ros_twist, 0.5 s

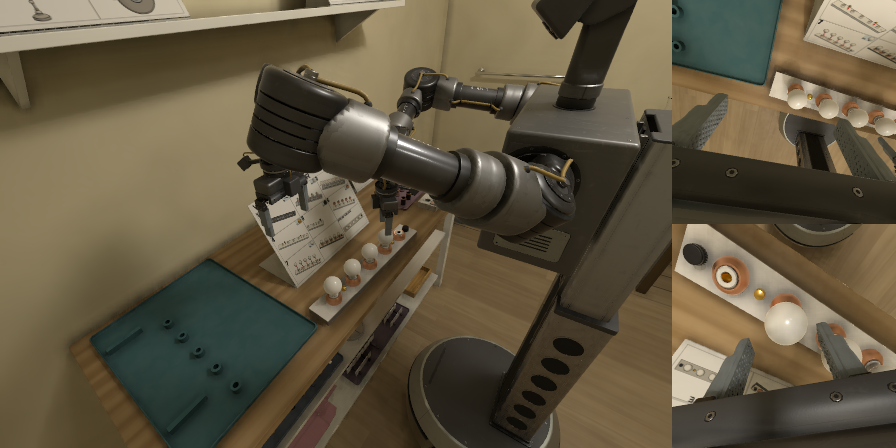R 427 38 130, 0 0 -100, -65 76 0, 66. L 521 360 323, 0 0 -100, 0 -100 0, 110. Base. Camera 65 755 722, 50 -63 -59, -81 -58 -7

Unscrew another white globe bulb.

right_twist: {linear: {x: -0.001, y: 0.001, z: -0.009}, angular: {x: 0.01, y: -0.01, z: -0.11}}
right_gripper: {position: 0.066}
left_twist: {linear: {x: 0.000, y: 0.000, z: 0.000}, angular: {x: 0.00, y: 0.00, z: 0.00}}
left_gripper: {position: 0.110}
cmd_vel: {linear: {x: 0.000, y: 0.000}, angular: {z: 0.000}}
